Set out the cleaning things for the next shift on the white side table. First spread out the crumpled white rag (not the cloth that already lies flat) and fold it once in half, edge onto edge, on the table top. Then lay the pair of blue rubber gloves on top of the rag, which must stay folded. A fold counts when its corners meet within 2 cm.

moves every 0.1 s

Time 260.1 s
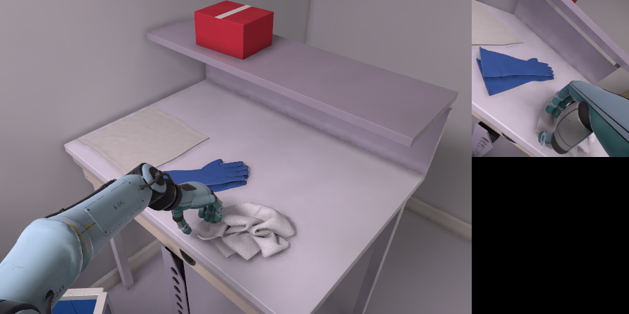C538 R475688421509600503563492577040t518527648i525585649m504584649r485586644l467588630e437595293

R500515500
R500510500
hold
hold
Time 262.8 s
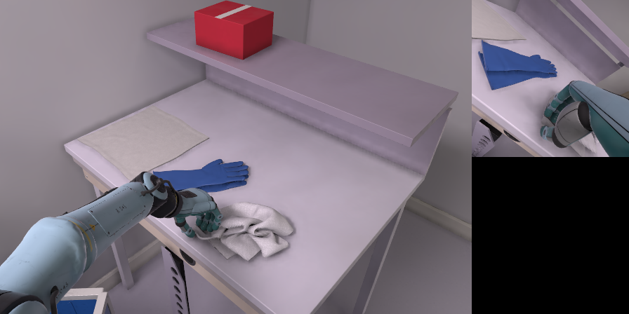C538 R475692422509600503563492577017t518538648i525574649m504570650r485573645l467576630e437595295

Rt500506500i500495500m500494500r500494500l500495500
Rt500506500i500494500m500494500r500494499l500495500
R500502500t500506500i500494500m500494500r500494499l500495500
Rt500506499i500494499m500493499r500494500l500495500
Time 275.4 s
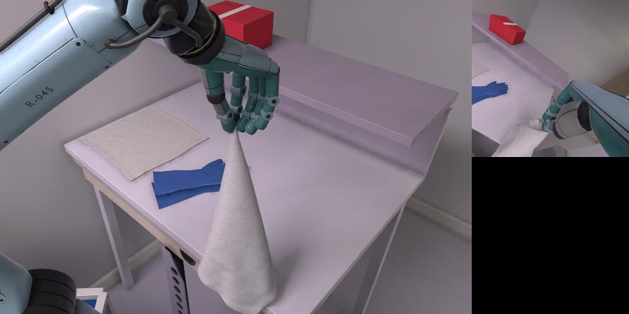C538 R500582377504600504568495573000t518548649i525563650m504559650r485557645l467560630e396592330

hold
hold
hold
hold
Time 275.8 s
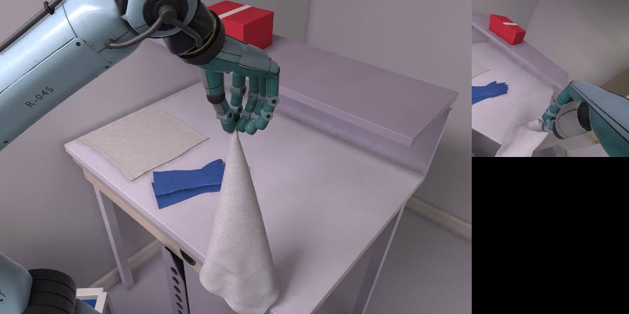C538 R500582377504600504568495573000t518548649i525563650m504559650r485557645l467560630e396592330

hold
hold
hold
hold
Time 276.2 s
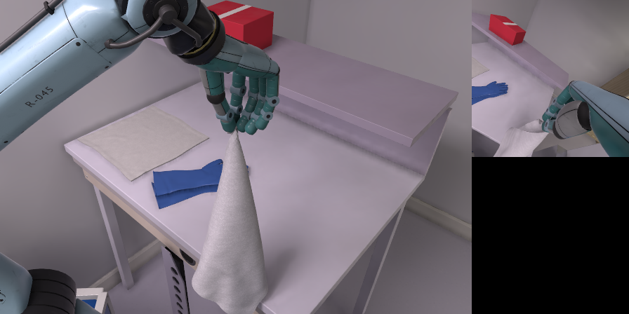C538 R500582377504600504568495573000t518548649i525563650m504559650r485557645l467560630e396592330

hold
hold
hold
hold
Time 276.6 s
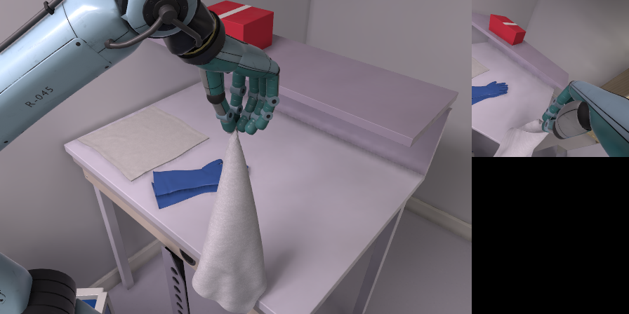C538 R500582377504600504568495573000t518548649i525563650m504559650r485557645l467560630e396592330

hold
hold
hold
hold
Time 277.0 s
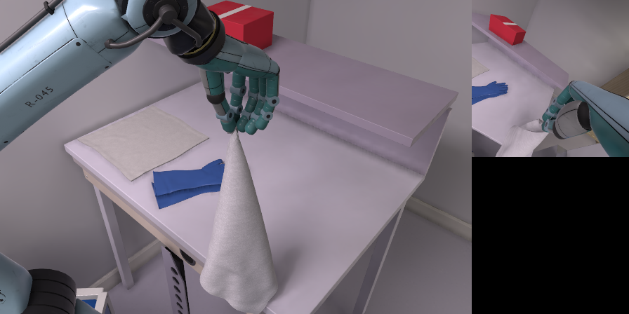C538 R500582377504600504568495573000t518548649i525563650m504559650r485557645l467560630e396592330

hold
hold
hold
hold
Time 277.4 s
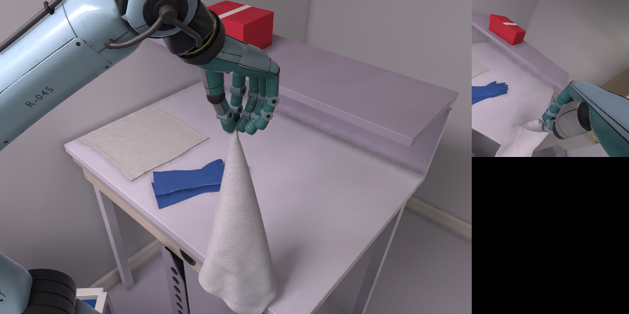C538 R500582377504600504568495573000t518548649i525563650m504559650r485557645l467560630e396592330

hold
hold
hold
hold
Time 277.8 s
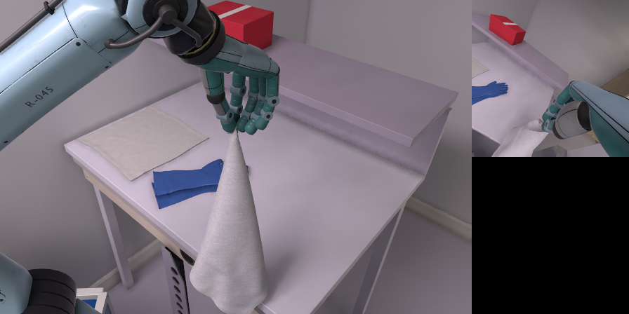C538 R500582377504600504568495573000t518548649i525563650m504559650r485557645l467560630e396592330

hold
hold
hold
hold
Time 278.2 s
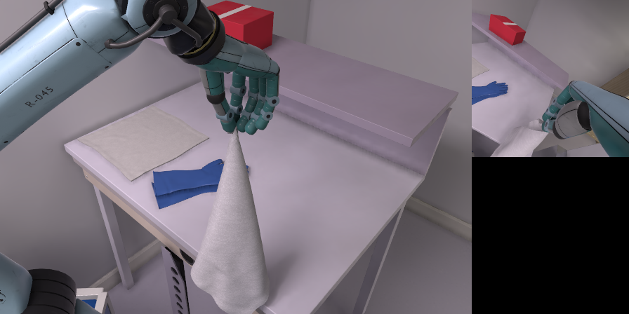C538 R500582377504600504568495573000t518548649i525563650m504559650r485557645l467560630e396592330

hold
hold
hold
hold
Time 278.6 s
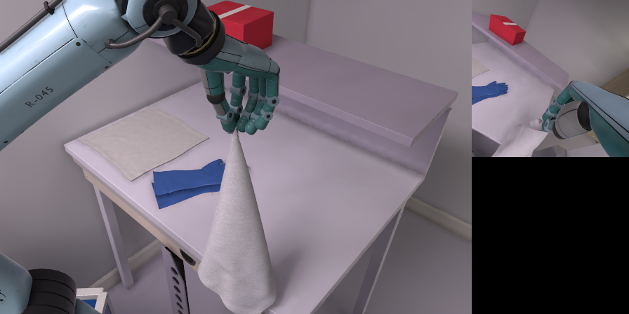C538 R500582377504600504568495573000t518548649i525563650m504559650r485557645l467560630e396592330

hold
hold
hold
hold
